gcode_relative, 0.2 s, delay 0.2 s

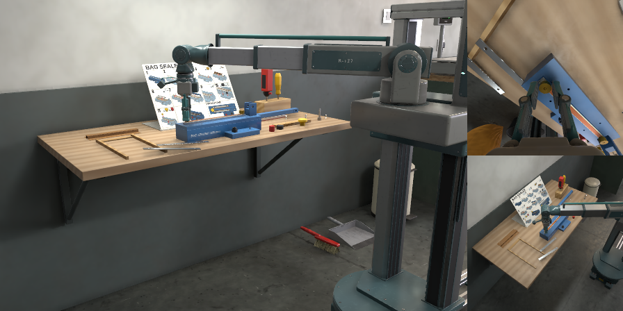R 515 -598 912, 0 0 -100, -64 -77 0, 26. Base. Camera 1324 870 1227, -55 -79 -27, -82 57 -1

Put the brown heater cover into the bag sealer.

G91 G1 X26.5 Y-36.3 Z4.1 A-1.2 B-1.4 C5.7 S37.8
